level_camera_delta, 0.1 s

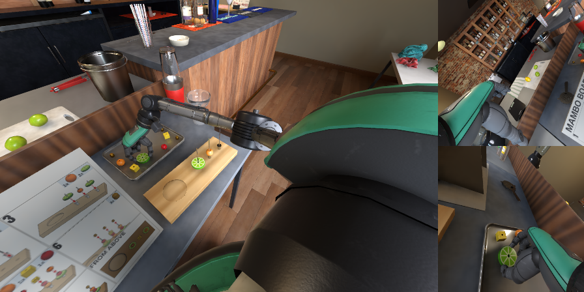R -283 488 381, 4 100 -7, -89 1 -46, 25, tips 15 19 124, 15 75 125, 6 43 71, -10 40 63, -21 40 56. L -514 53 -147, -31 93 18, 41 31 -86, 96, tips 15 12 123, 21 -106 124, 4 -106 125, -13 -107 122, -28 -104 102. Base. Head -43 46. Camera 507, 2 74 67, 100 -3 0

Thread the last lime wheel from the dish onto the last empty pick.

R500492500500500500485t501510499i501490499m500500498r500500499l500501499 L500500500 B500500500
